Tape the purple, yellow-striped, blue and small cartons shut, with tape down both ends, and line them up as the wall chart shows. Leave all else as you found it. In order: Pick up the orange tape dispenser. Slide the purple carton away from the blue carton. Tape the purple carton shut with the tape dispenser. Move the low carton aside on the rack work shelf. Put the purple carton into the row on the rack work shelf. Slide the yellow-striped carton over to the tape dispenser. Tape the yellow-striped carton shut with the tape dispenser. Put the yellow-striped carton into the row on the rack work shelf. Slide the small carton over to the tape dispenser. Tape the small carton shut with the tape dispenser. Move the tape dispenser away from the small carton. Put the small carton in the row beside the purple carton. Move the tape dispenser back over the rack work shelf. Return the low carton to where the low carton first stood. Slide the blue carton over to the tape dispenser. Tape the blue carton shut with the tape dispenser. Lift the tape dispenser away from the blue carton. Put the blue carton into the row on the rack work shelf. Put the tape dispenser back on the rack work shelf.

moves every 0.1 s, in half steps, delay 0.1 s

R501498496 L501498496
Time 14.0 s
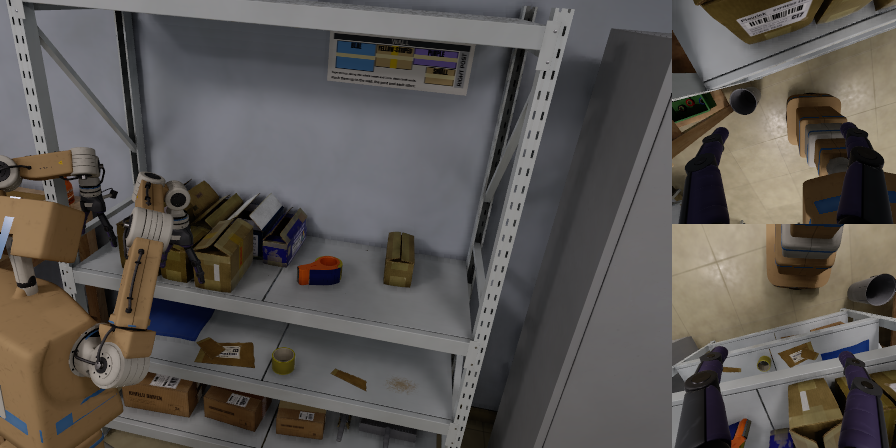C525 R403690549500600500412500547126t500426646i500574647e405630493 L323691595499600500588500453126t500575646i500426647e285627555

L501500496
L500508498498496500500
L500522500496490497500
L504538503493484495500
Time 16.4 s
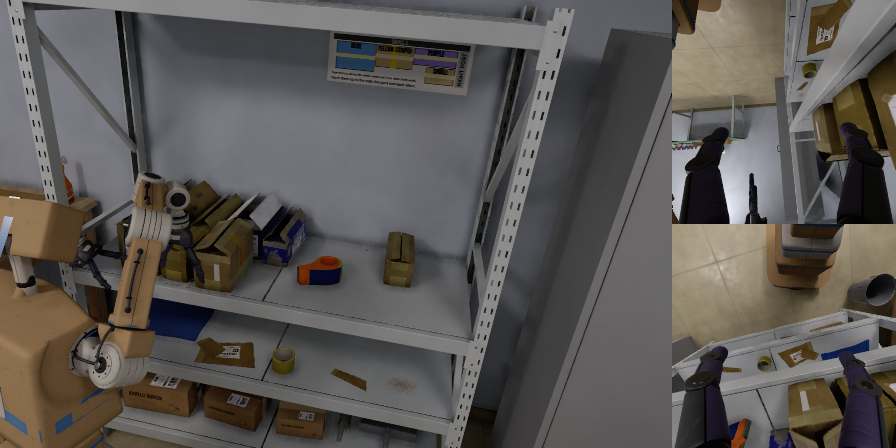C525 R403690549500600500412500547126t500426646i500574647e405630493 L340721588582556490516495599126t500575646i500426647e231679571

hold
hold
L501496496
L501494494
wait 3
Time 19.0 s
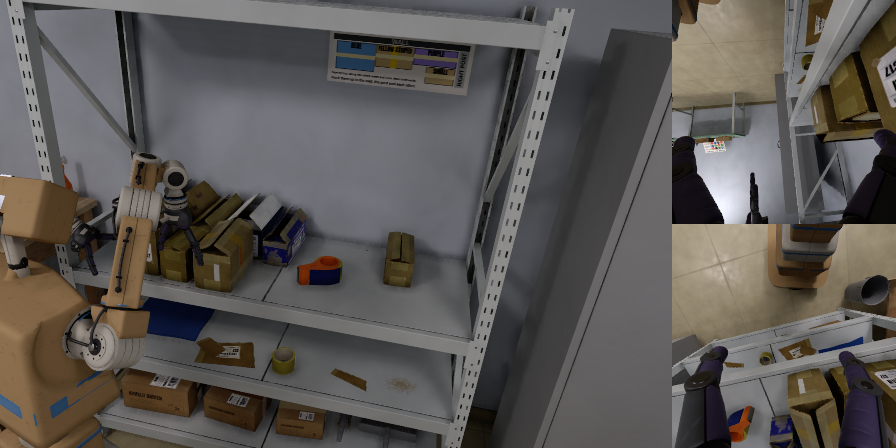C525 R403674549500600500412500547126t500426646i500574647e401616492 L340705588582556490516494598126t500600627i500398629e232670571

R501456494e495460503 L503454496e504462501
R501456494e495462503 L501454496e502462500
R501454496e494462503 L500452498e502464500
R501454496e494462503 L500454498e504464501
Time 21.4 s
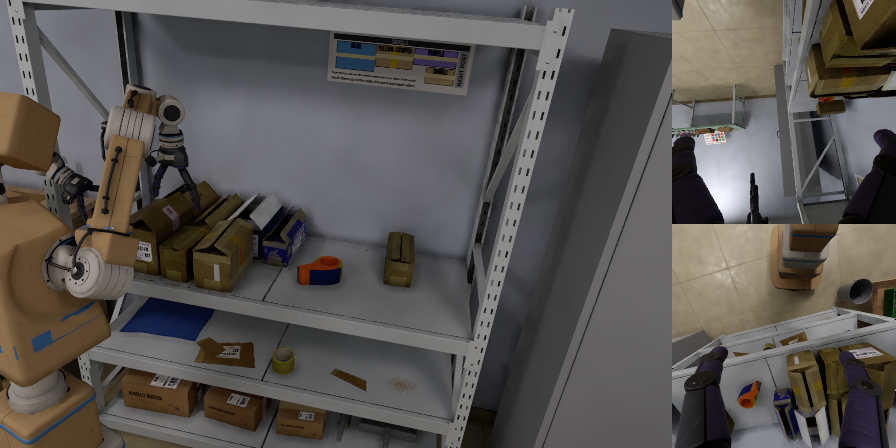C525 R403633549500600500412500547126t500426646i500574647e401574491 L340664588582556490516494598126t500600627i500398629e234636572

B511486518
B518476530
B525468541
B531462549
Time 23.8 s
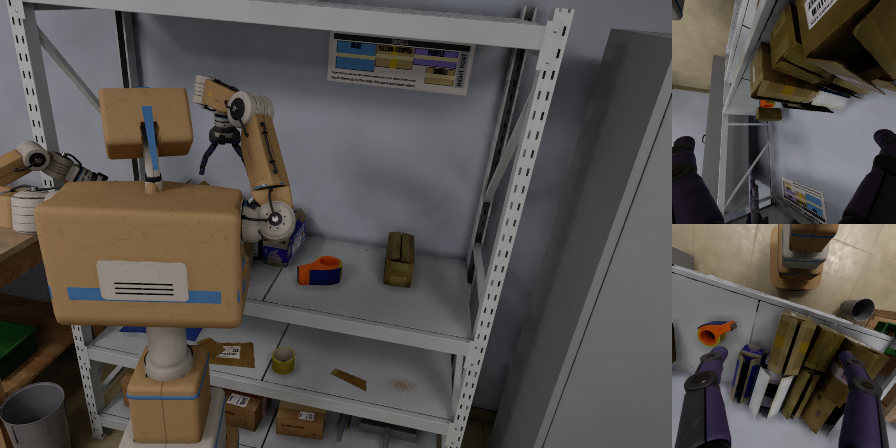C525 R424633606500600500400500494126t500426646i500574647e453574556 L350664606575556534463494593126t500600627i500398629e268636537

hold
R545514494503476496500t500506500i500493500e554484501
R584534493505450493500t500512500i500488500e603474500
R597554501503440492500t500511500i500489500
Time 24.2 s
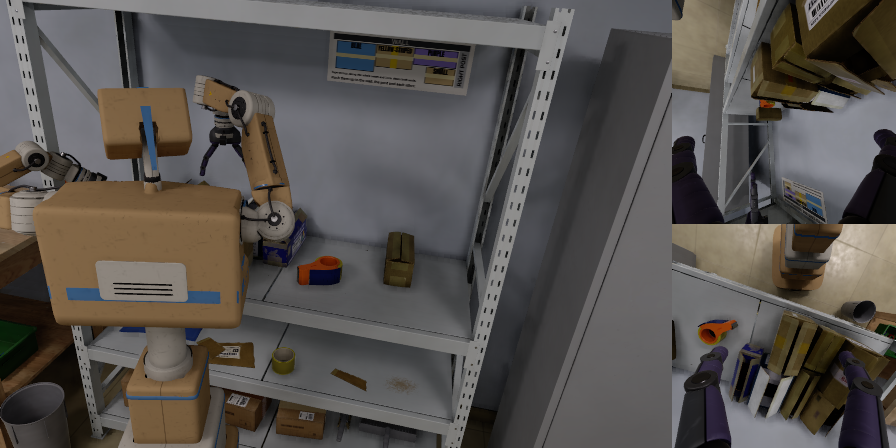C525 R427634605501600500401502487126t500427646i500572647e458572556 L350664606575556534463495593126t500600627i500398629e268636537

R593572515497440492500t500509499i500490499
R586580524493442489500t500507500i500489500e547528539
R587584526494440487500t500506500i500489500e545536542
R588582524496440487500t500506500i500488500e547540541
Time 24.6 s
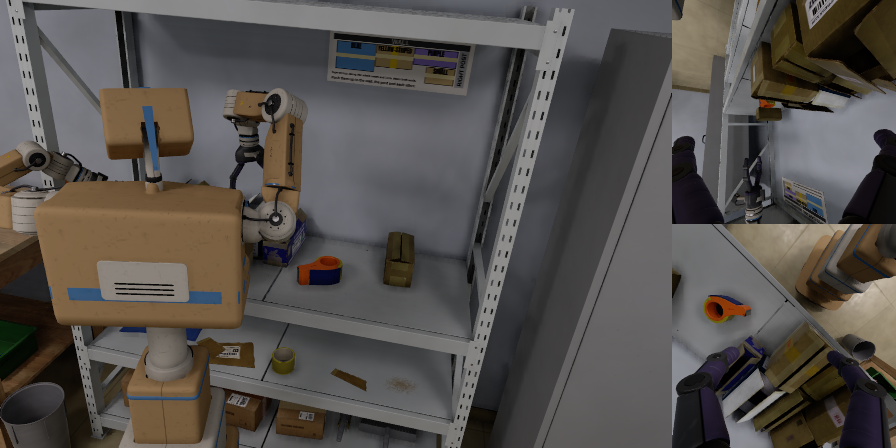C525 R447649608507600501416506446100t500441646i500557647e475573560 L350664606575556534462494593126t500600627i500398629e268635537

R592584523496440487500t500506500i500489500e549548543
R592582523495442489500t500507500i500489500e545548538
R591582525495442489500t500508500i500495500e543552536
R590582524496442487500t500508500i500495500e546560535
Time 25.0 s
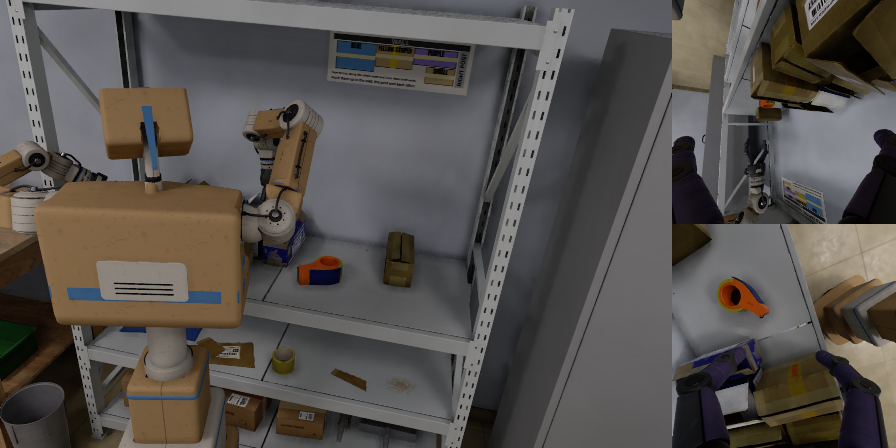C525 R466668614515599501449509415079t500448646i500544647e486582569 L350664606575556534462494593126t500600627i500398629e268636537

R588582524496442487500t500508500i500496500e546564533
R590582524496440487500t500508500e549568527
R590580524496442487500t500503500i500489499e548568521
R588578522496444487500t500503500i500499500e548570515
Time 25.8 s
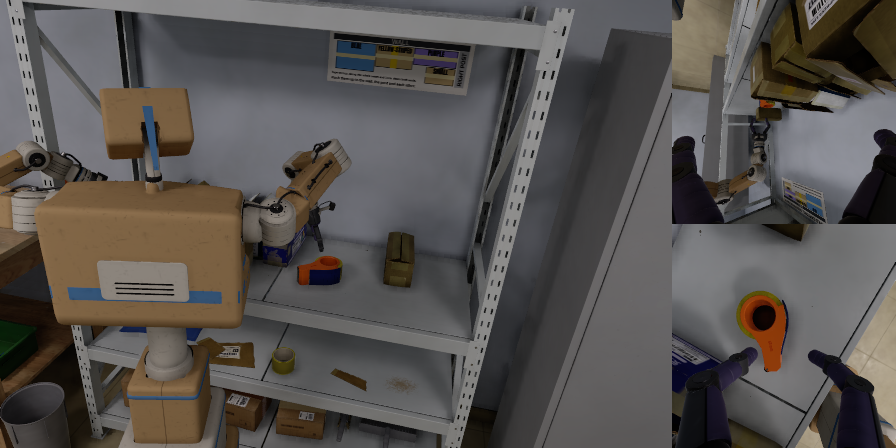C525 R503702626526596510530502404059t500461646i500537647e507609577 L350664606575556534462494593126t500600627i500398629e268635537

R535528509499476494500e516538500
R524518505501484496500e512528500
R516510502502490498500e506516501
R508504501e500508502
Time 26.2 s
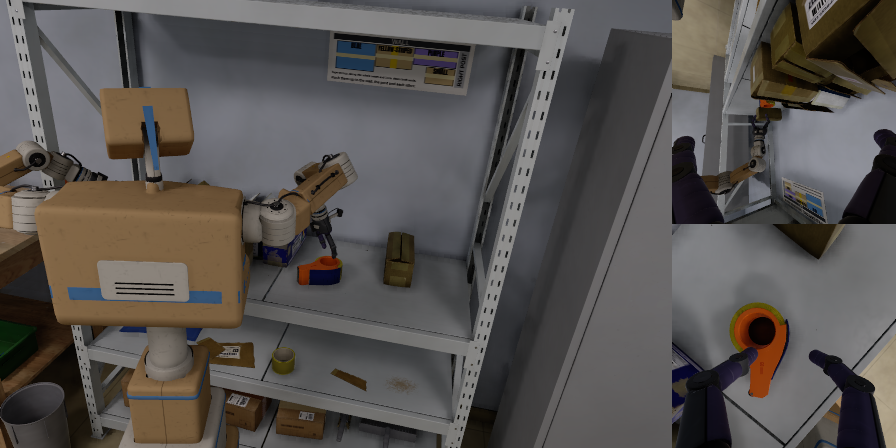C525 R511709628527595514547499412059t500461646i500537647e512617576 L350664606575556534462494593126t500600627i500398629e268635537

Re498504502
R500496498500500500500
hold
hold
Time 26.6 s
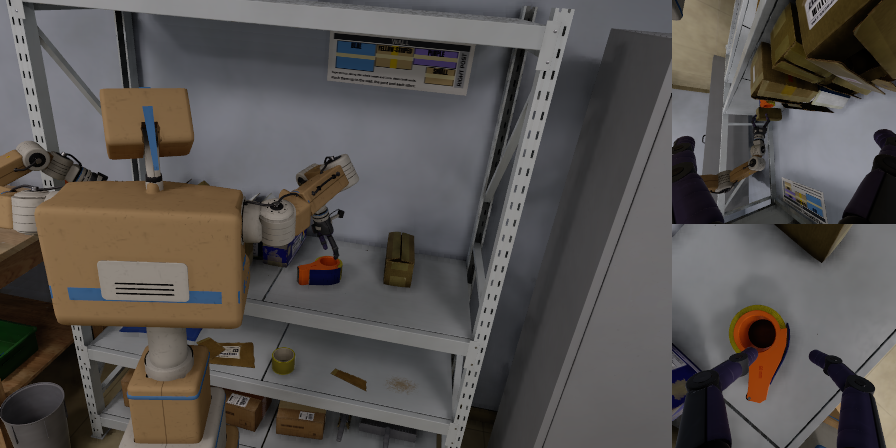C525 R512710629527595515549499413059t500461646i500537647e512618576 L350664606575556534462494593126t500600627i500398629e268636537

R501498496
hold
R508522501e497524506
R519566507e499564510
R525588509e494580511 Le501498504
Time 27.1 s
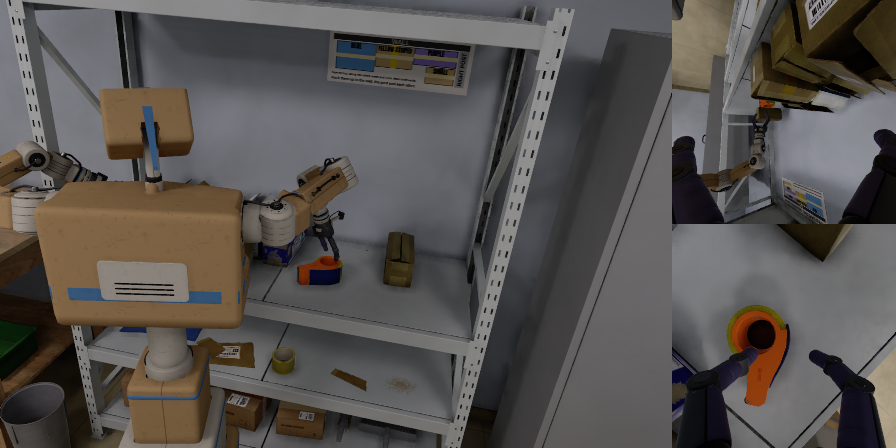C525 R513713630527595514549499413059t500461646i500537647e512619576 L350664606575556534462494593126t500600627i500398629e268636537

R525584507
R518568504502500500500
R512558504
R508544501
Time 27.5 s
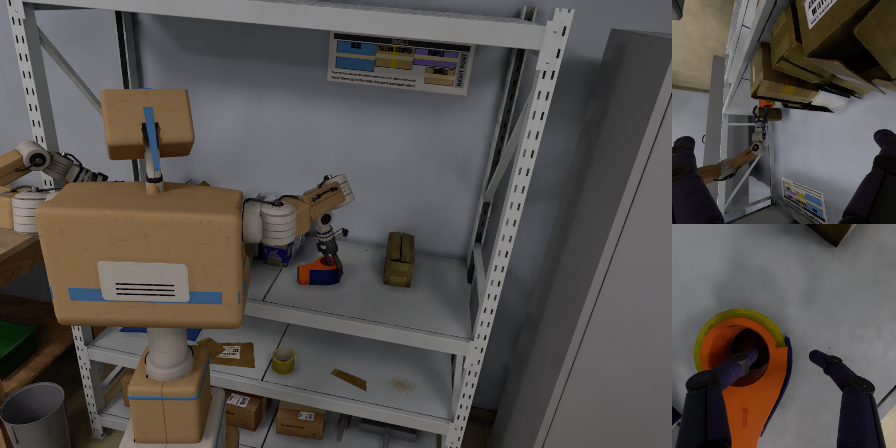C525 R517731632527595514548499413059t500461646i500537647e511633578 L350664606575556534463494593126t500600627i500398629e268635537

R504520499
hold
hold
hold
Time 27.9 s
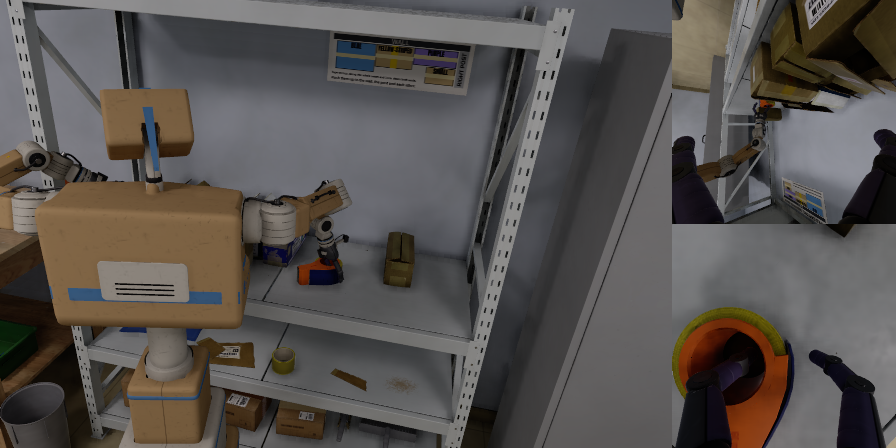C525 R518735632527595514549499413059t500461646i500537647e509637579 L350664606575556534463494593126t500600627i500398629e268635537

hold
hold
R501494496
hold
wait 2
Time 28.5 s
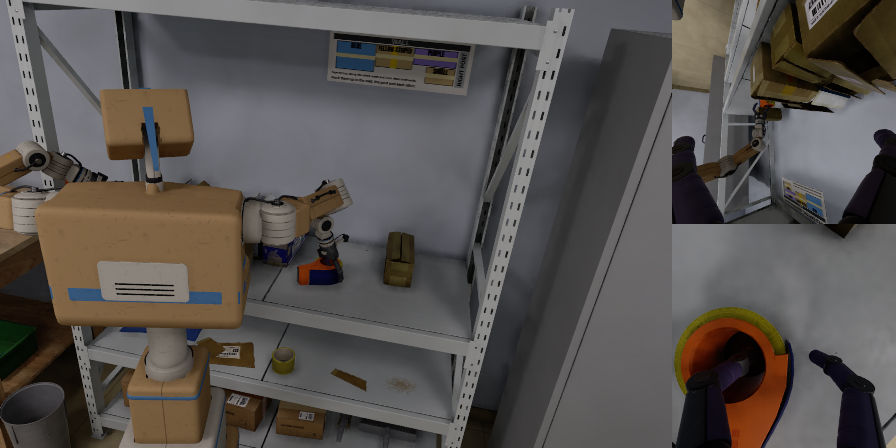C525 R518735632527595515549499413059t500461646i500537647e510637579 L350664606575556534463494593126t500600627i500398629e268635537

Rt500505500i500495500
hold
Rt500505500i500495500
Rt500505500i500495500
Rt500505500i500495500
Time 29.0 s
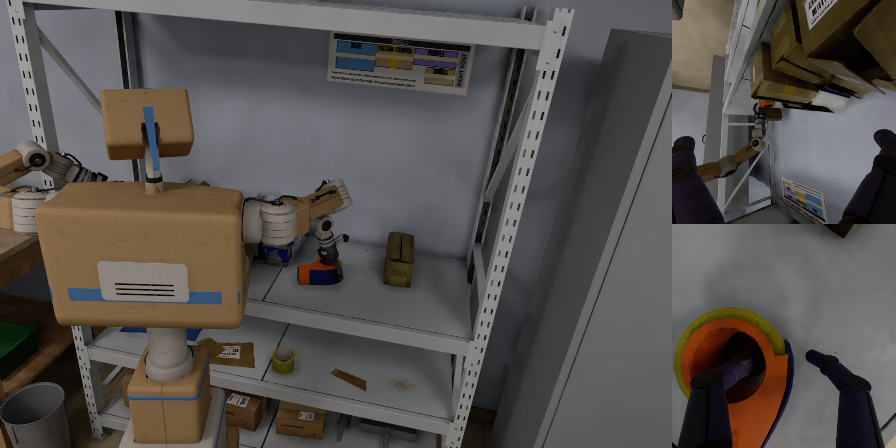C525 R518735632527595515549499413050t500466646i500533647e510637579 L350664606575556534463494593126t500600627i500398629e268635537

Rt500505500i500494500
Rt500506500i500494500
Rt500506500i500494500
Rt500506500i500494500
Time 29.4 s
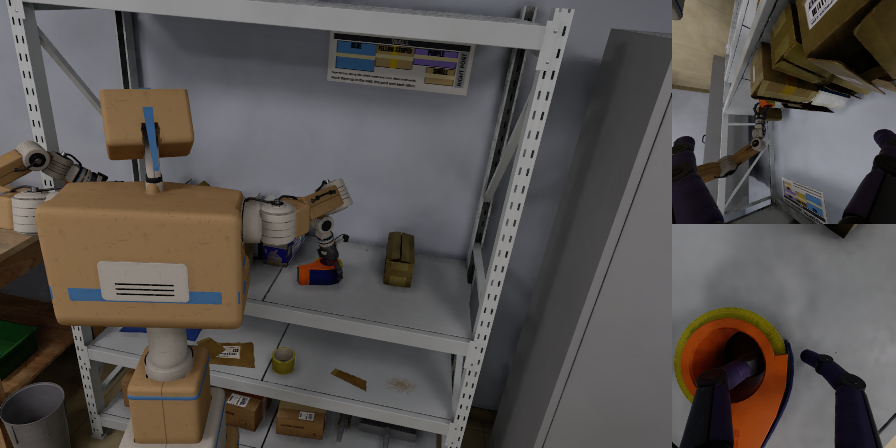C525 R518735632527595515549499413036t500473646i500526647e510637579 L350664606575556534463494593126t500600627i500398629e268635537

Rt500501500i500494500
Ri500494500
Ri500494500
Ri500494500
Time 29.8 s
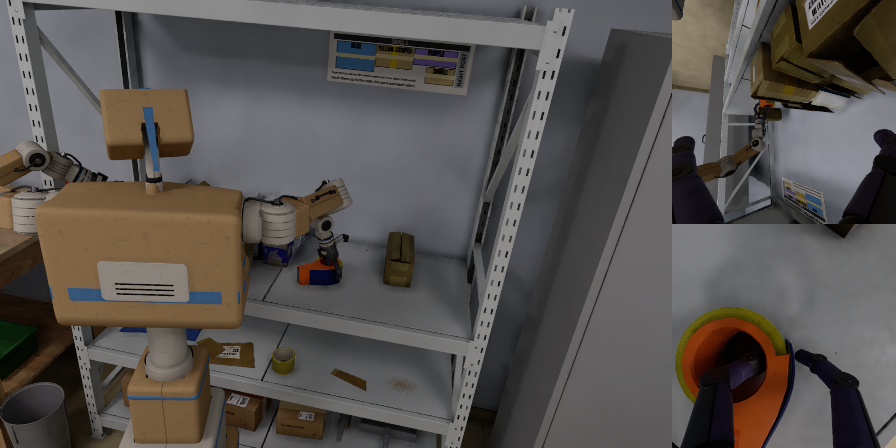C525 R518735632527595515549499413028t500475647i500520647e510637579 L350664606575556534463494593126t500600627i500398629e268635537

Ri500494500
Ri500494500
Rt500507498i500492497
Rt500518494i500478489
Rt500527489i500466479
R498486498t500529487i500463476
R498466498t500529487i500462476
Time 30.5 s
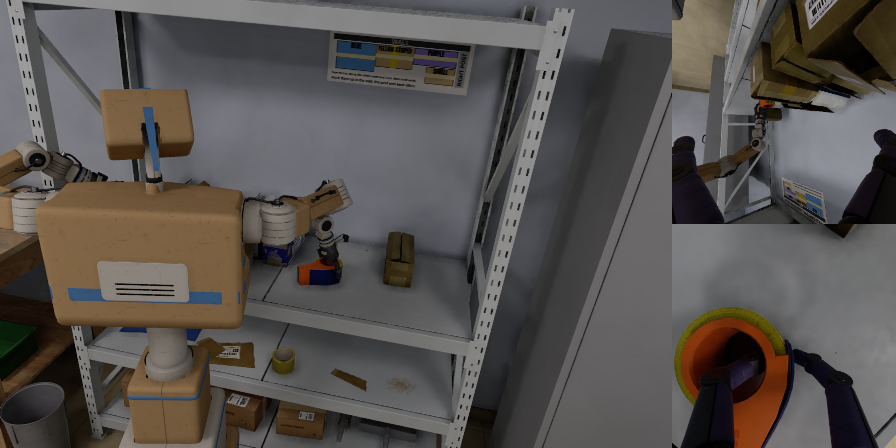C525 R518735632527595515549499413021t500477646i500514647e510637579 L350664606575556534463494593126t500600627i500398629e268635537

R498440498
R498420500
R498406500
R498400500
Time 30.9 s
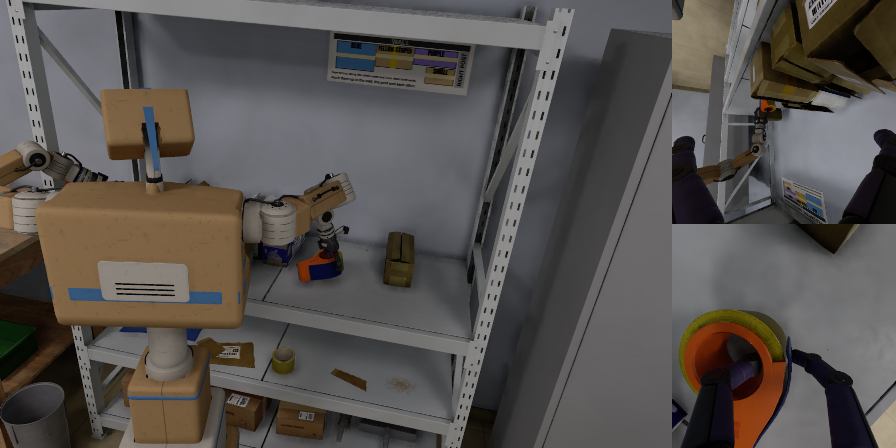C525 R518725632528595515549499413020t500477646i500513646e512631578 L350664606575556534463494593126t500600627i500398629e268635537

R498420498
R501460496
hold
hold
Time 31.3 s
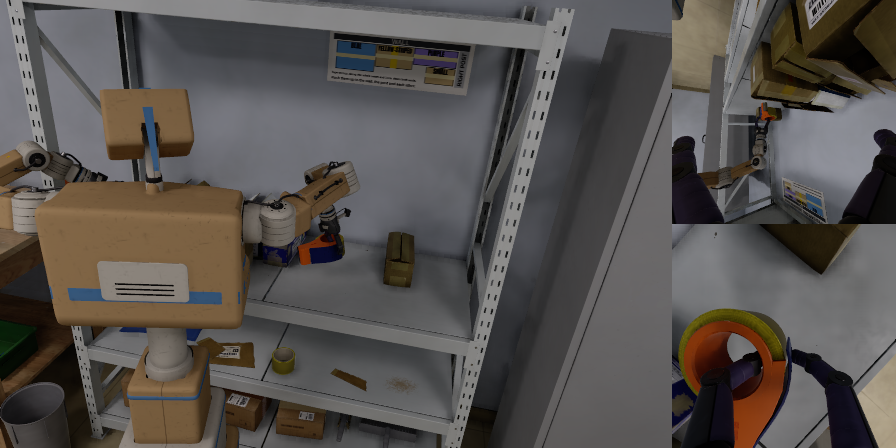C525 R518710632528595515549499413020t500477646i500513646e514622576 L350664606575556534463494593126t500600627i500398629e268635537

hold
hold
R476478527519518507500
R452462558539534511500
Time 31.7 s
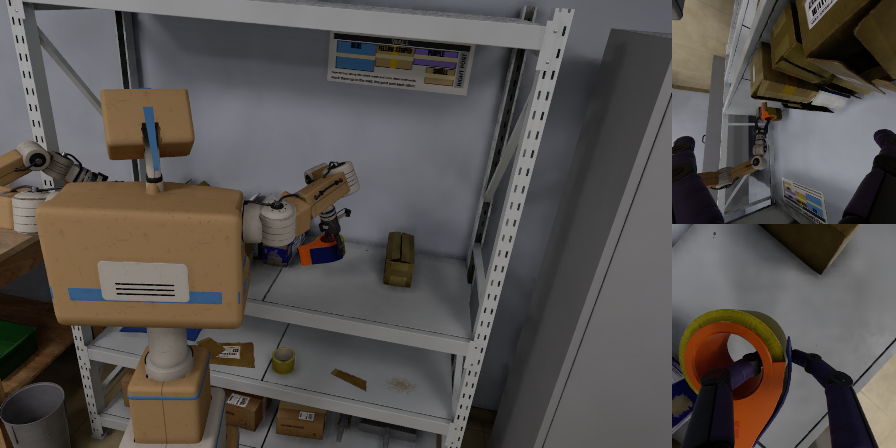C525 R518710632528595514549499413020t500477646i500513646e514622576 L350664606575556534463494593126t500600627i500398629e268635537

R440458569544540516500
R439464564544540520500
R435464560543540524500
R432464553543538528500
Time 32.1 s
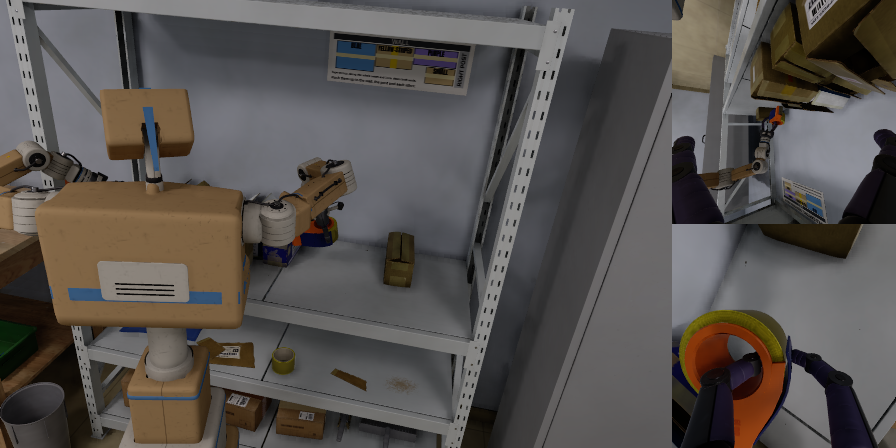C525 R506703646524591534522529407020t500477646i500513646e512622577 L350664606575556534462494593126t500600627i500398629e268635537

R433466547540536532500
R432466543538534535500
R428466539535532539500
R427464534535534541500
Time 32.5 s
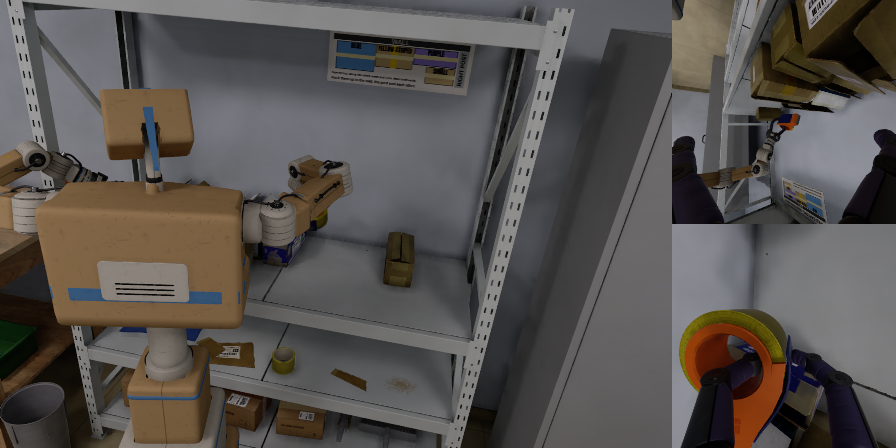C525 R491697658516583553488555418020t500477646i500513646e510624578 L350664606575556534463494593126t500600627i500398629e268635537

R429464531531532543500e487508508
R430466527528530546500
R430464523528530548500
R431466519525530550500i500463478
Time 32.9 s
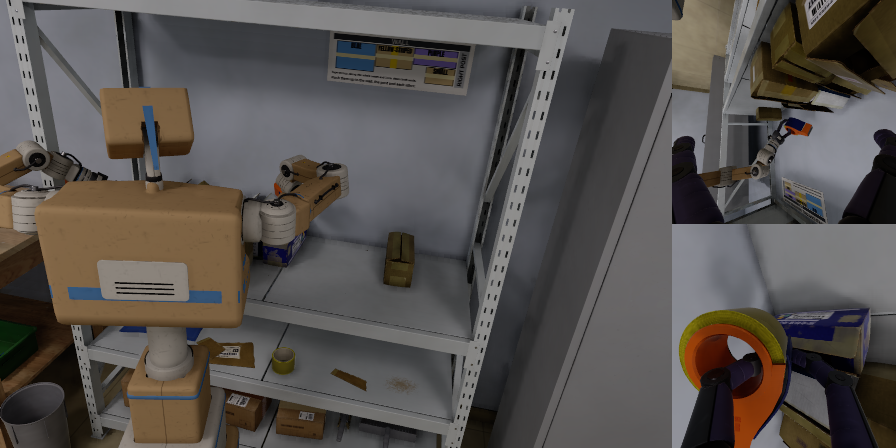C525 R475690665506573568451561438020t500477646i500513646e508626580 L350664606575556534462494593126t500600627i500398629e268635537

R431464517523528552500
R436466513521524551500
R438466508519524553500
R441466504517524555500
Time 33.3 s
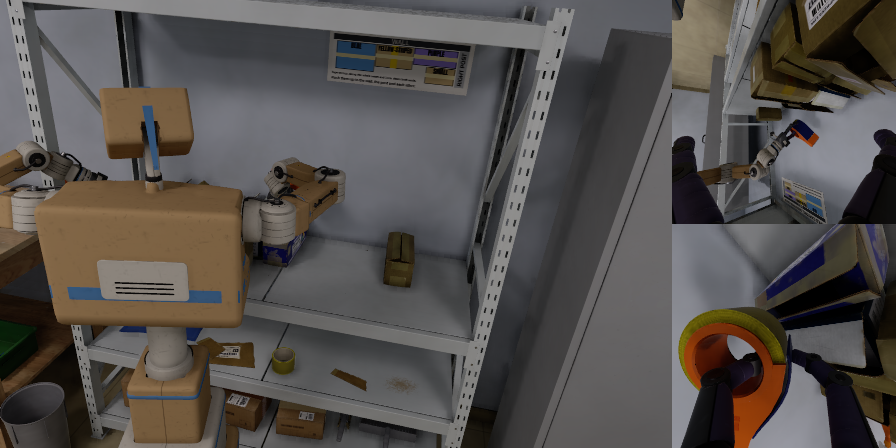C525 R458682670495560580416541463020t500477646i500513646e506632581 L350664606575556534462494593126t500600627i500398629e268635536

R439466502517522555500
R441466500515520555500
R444468498512520556500e485522504
R446470495510518558500
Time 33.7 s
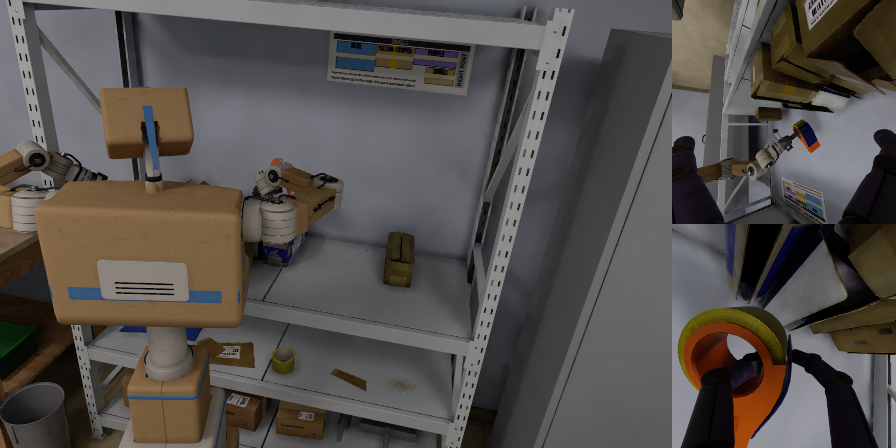C525 R446676671487550586403510480020t500477646i500513646e504636581 L350664606575556534463494593126t500600627i500398629e268635536

R449470491508516558500
R449468489506516557500
R453470490506516559500
R455472488504516559500
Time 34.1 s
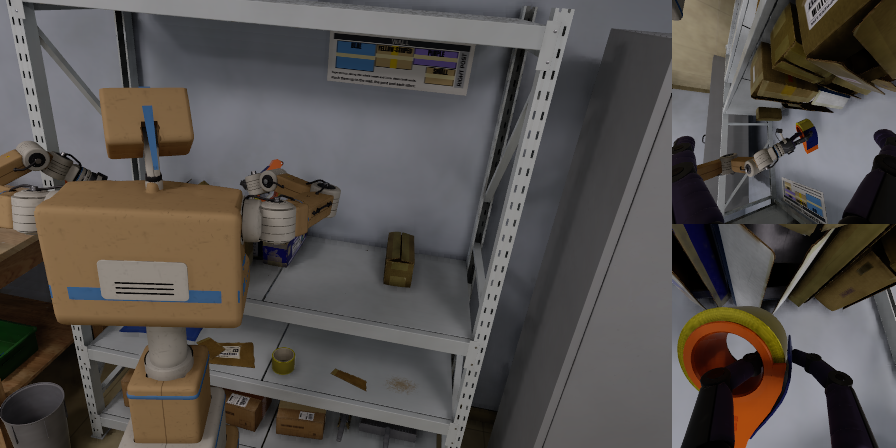C525 R434670671480539590405469493020t500477646i500513646e502642581 L350664606575556534463494593126t500600627i500398629e268635536

R457474486502514559500
R460474484502512559500e484526500
R462476483502512561500e482524500
R466478481500512559500
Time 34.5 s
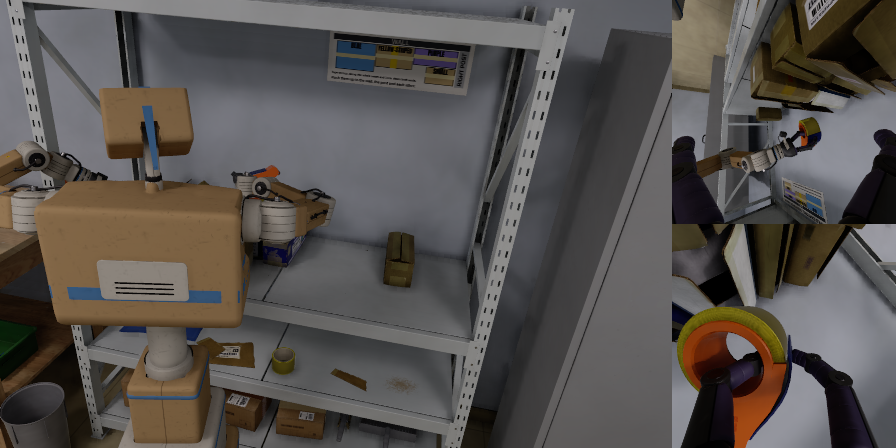C525 R424664669476528593428430502020t500477646i500513646e499649581 L350664606575556534462494593126t500600627i500398629e268635537

R467478479498510560500
R468480480498510558500
R472482480496510558500
R475484478496510560500e474524498
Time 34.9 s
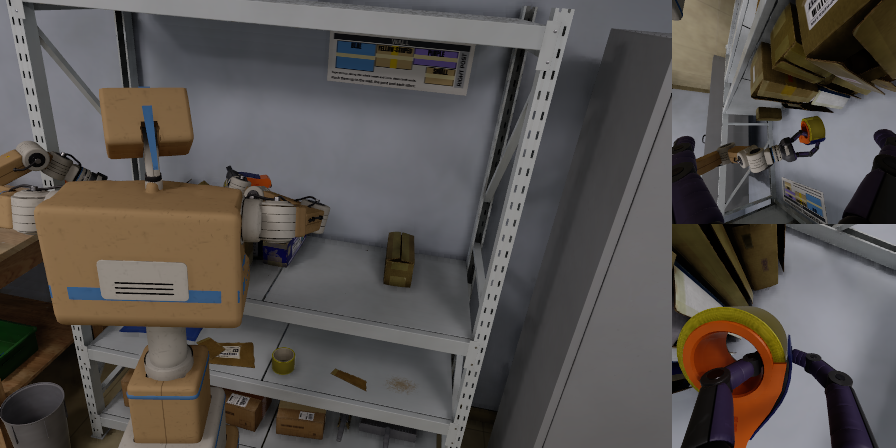C525 R416660665473518595470405510020t500477646i500513646e493657580 L350664606575556534463494593126t500600627i500398629e268635537

R477484479496508560500e474522498
R479488479494508560500e470526496
R481488477494508560500
R481492475492508559500
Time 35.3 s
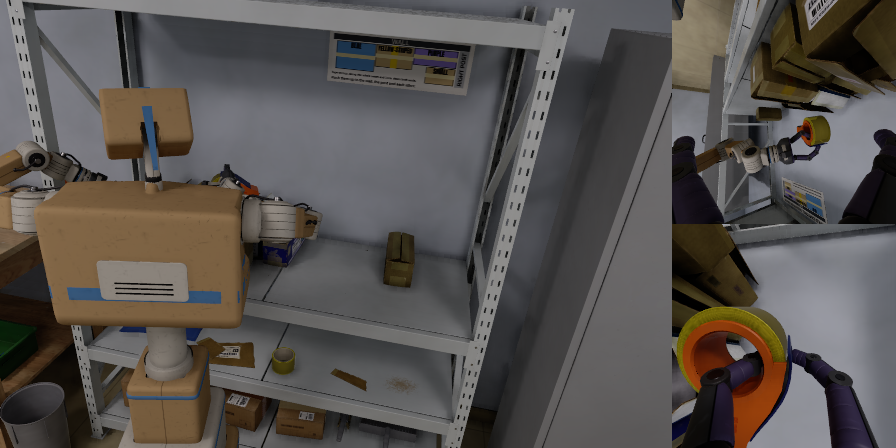C525 R411657661473511596516403516020t500477646i500513646e487663579 L350664606575556534463494593126t500600627i500398629e268635537

R483494477492508557500
R483494477492508559500
R487496476492508561500e463528487
R489500476490506559500e466526485
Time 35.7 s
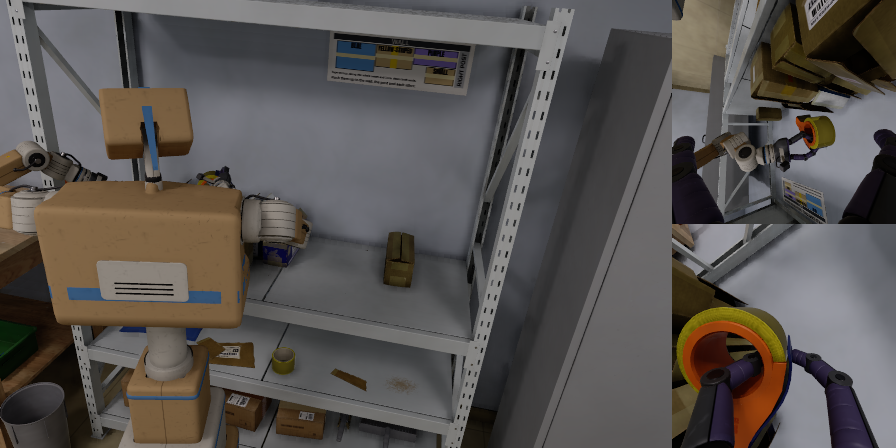C525 R407656656474507596557420521020t500477646i500513646e480670576 L350664606575556534463494593126t500600627i500398629e268635537

R489504476490506559500e464530481
R491506477490508559500e461532478
R491512477488508561500e461534474
R493514479488506555500e465532473
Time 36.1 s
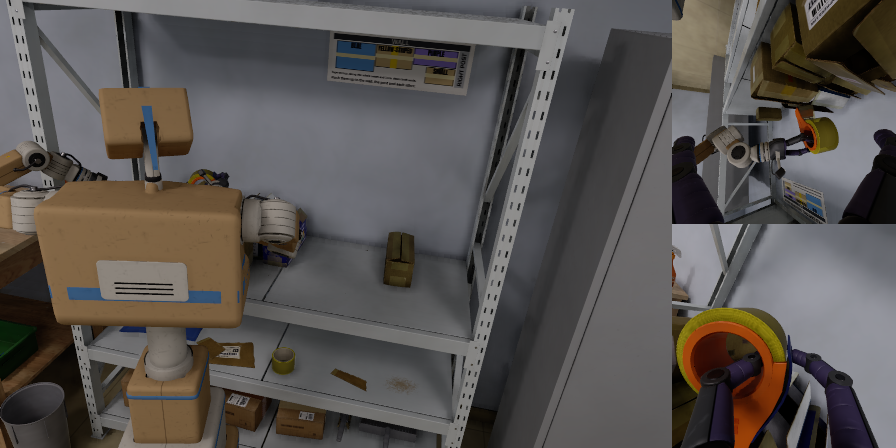C525 R406658652476504597583450523020t500477646i500513646e475675573 L350664606575556534463494593126t500600627i500398629e268635537

R498510486493504535500e478520483
hold
hold
R503496496
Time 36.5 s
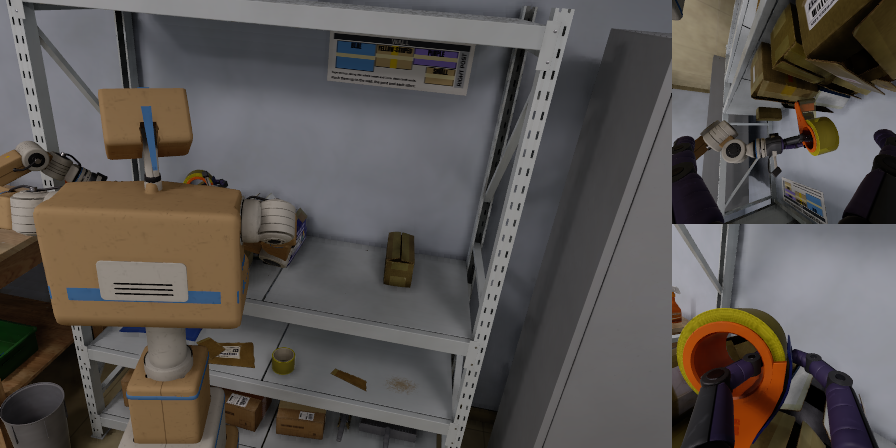C525 R405661650478504597594475522020t500477646i500513646e471679569 L350664606575556534463494593126t500600627i500398629e268635537

R501488496
R501452496500500502500
R503412496
R503392496e481450536
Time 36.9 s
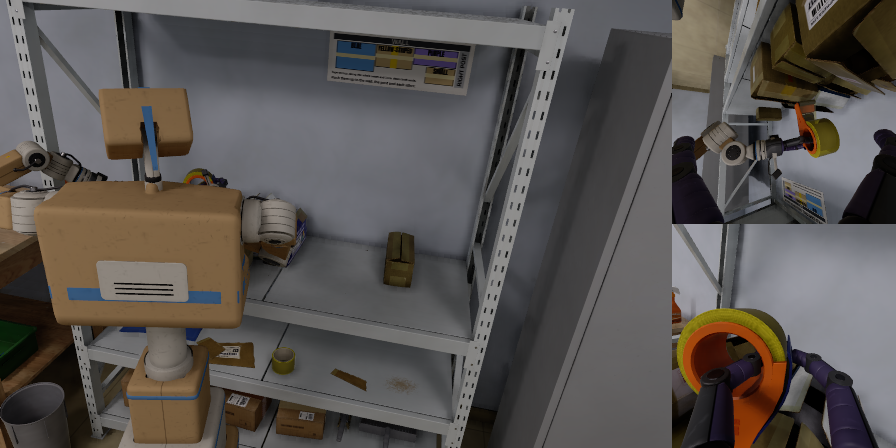C525 R405657650478504597594475522020t500477646i500513646e470678570 L350664606575556534463494593126t500600627i500398629e268635537

R503394496e481444538
R503434496
R503472496
hold
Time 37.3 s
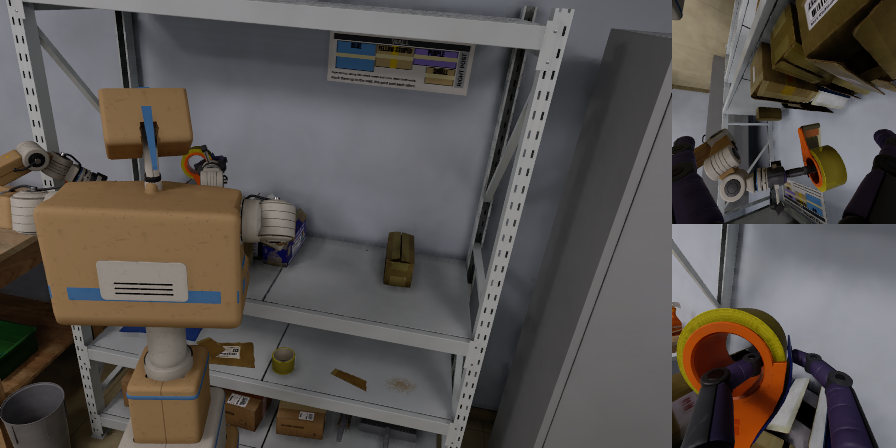C525 R404639650478504597594475523020t500477646i500513646e466668577 L350664606575556534462494593126t500600627i500398629e268635537

hold
hold
hold
R505496495
hold
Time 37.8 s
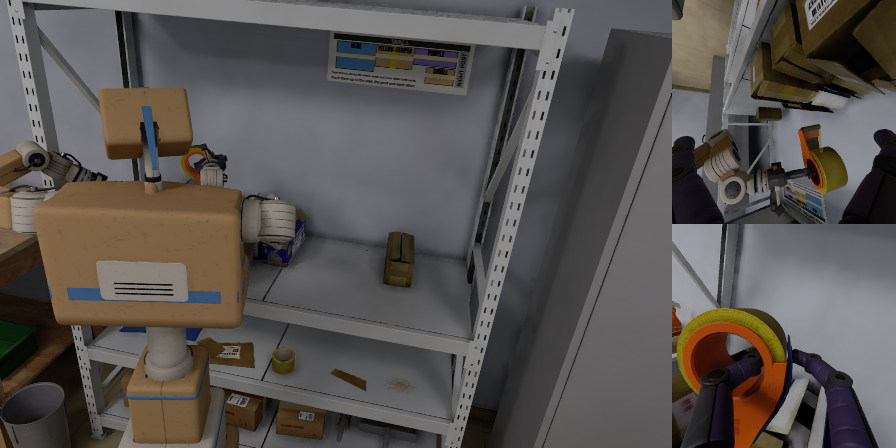C525 R404638650478504597594475523020t500477646i500513646e466668577 L350664606575556534463494593126t500600627i500398629e268635537

R505496495
hold
R503496494
hold
B500496497
B498486488
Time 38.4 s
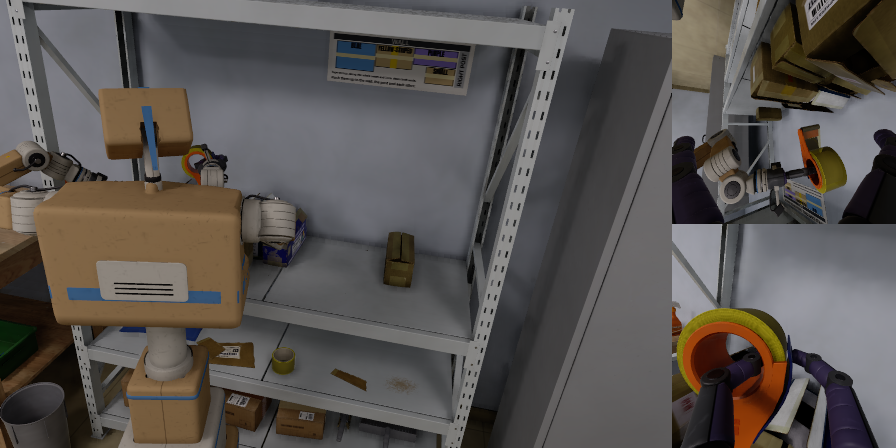C525 R405638650478504597594475523020t500477646i500513646e466668577 L350664606575556534463494593126t500600627i500398629e268635537

B495472477
B493459467
R513496494 B491448457
B490442452
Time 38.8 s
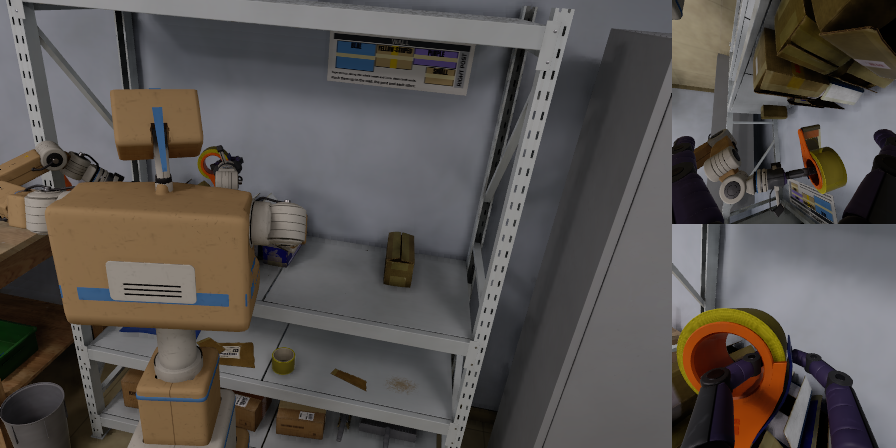C525 R424638649484504599595475517020t500477646i500513646e482668571 L367664608578556529468495595126t500600627i500398629e282635545

B489441452
B490447456
B492454462
B494465471
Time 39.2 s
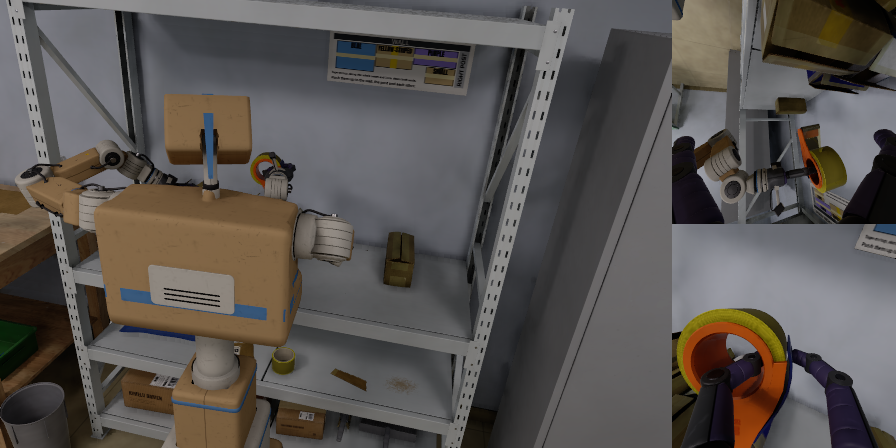C525 R469638641497504600597475503020t500477646i500513646e514668557 L407664608580557518482494598126t500600627i500398629e311635557

B497480483
hold
hold
hold
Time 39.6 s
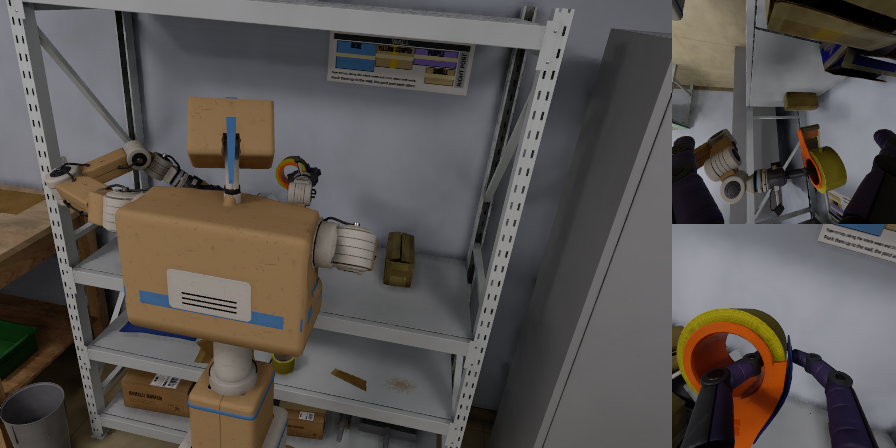C525 R486638636503504600597475498020t500477646i500513646e526668550 L422664607581557514487494599126t500600627i500398629e324635561

hold
hold
hold
hold
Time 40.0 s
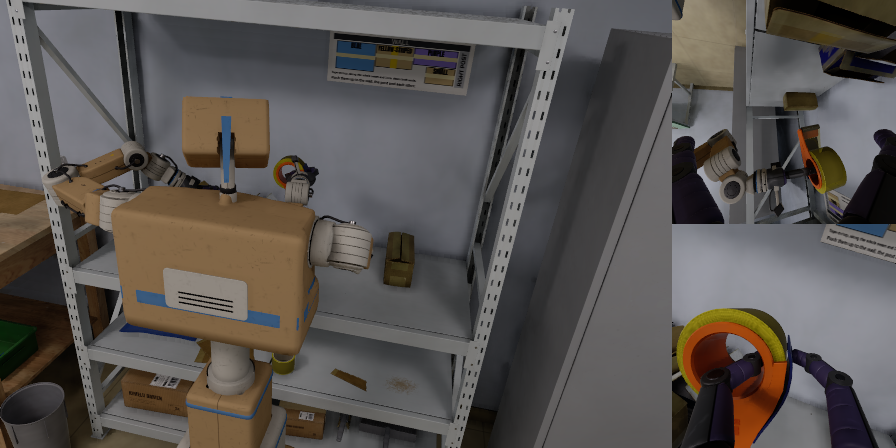C525 R485638636503504600597475498020t500477646i500513646e526668550 L421664607581556514487494599126t500600627i500398629e324635561

hold
Rt500529486i500464479
hold
L519506509498488502500t500488511i500513509
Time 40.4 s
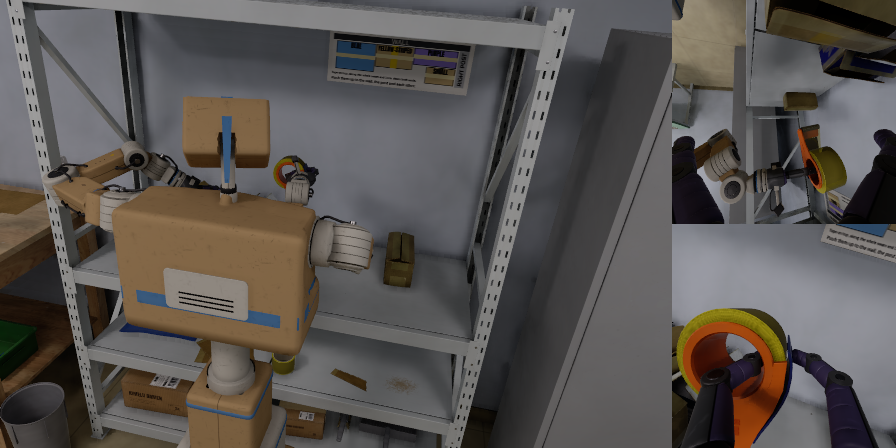C525 R485638636503504600597475498020t500477646i500513646e526668550 L421664607582556514487494599126t500600627i500398629e324635561

L544526530495468503500
L562540549493454505500t500488510i500512508
Rt500528487i500463477 L564542561493448505500t500486509i500509505
L563542567493446505500t500487508i500510506
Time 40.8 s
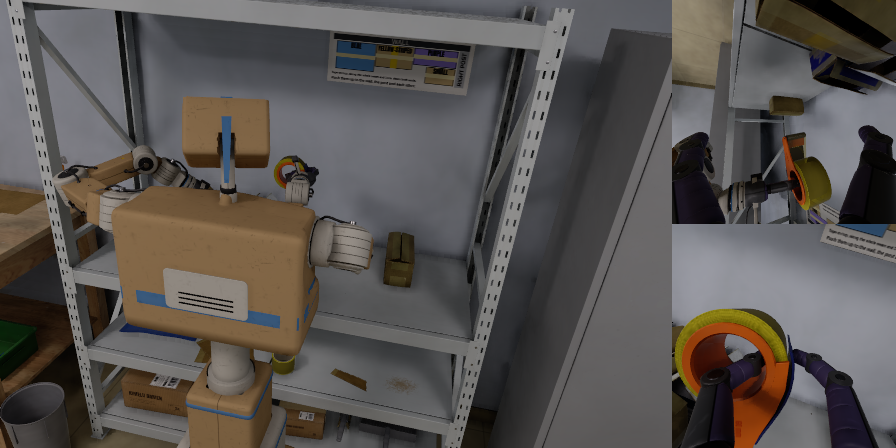C525 R485638636503504600597475498020t500478645i500514646e526668550 L428669614576559527469497595126t500589637i500409637e330638567

L561540567493446505500t500489507i500515509
L561538567495444505500t500491503
L561538569495444505500t500493502i500512505
L561540567495446505500t500497500i500502501
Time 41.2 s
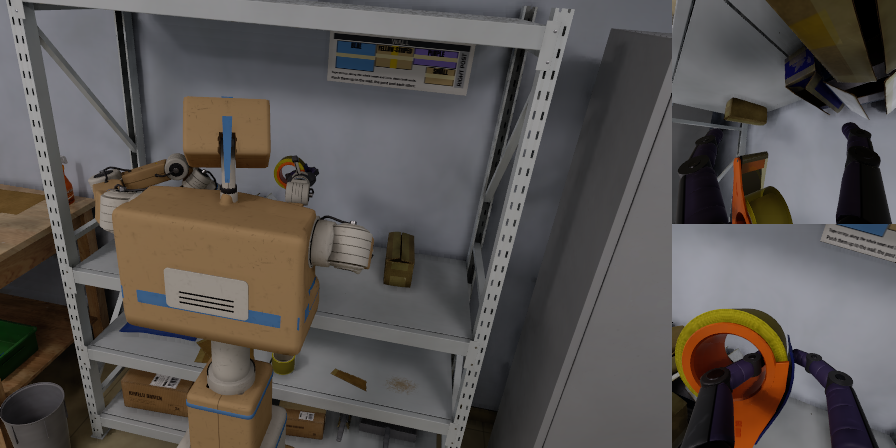C525 R485638636503504600597475498020t500478645i500514646e526668550 L441679630560563550435501576126t500575646i500423645e349642580

L558538562495448507500t500498501i500512504
L551532555495452505500t500504500i500504500
L542526546497460504500t500498500
L535522537497466504500t500489503i500513503
